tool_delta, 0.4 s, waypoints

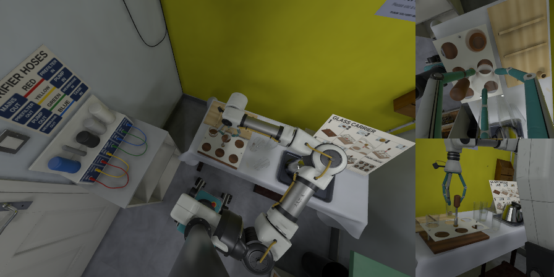R 122 822 360, 0 100 -1, 94 0 33, 56, tips 0 -33 199, 30 17 199, -31 17 199. Base. Camera 994, 0 93 36, 100 0 0

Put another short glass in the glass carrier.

R502499518500501500485t500512497i482492496m519491495 B500500500
